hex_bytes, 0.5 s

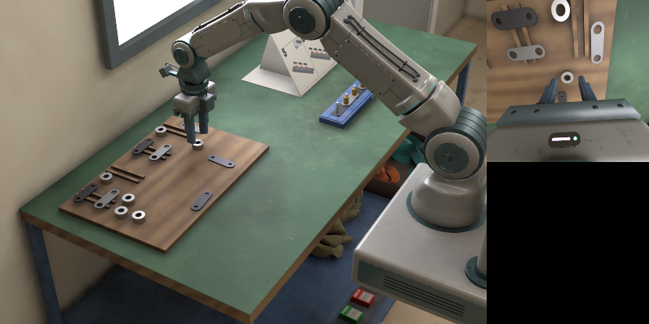R -130 1005 1540, 1 100 0, 54 0 84, 41. Base. Camera 1058, -1 58 82, 100 2 0

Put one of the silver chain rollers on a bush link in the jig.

7F27FA80D800800800A00800800800
